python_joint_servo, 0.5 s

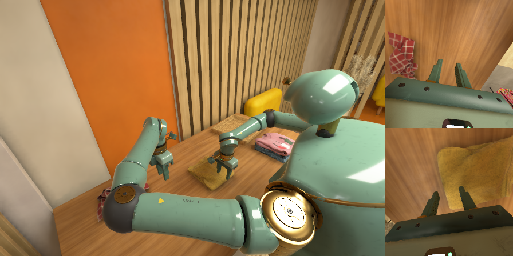R joints 90 17 -91 105 -143 107 -35, 457 -18 823, 10 0 -99, 99 0 10, 48. L joints 117 50 -97 99 -118 113 -79, 529 268 971, 0 0 -100, -100 0 0, 32. Torso joints 229. Base. Camera 37 504 1477, 67 -55 -50, -66 -75 -6
right.servo_j([1.577, 0.297, -1.590, 1.839, -2.494, 1.873, -0.618])
right.gripper.move(0.048)
left.servo_j([2.039, 0.879, -1.687, 1.726, -2.056, 1.978, -1.380])
left.gripper.move(0.032)
torso.move(0.229)
base.move(0.000, 0.000, 0.000)

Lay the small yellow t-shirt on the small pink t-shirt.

right.servo_j([1.498, 0.296, -1.636, 1.810, -2.563, 1.787, -0.581])
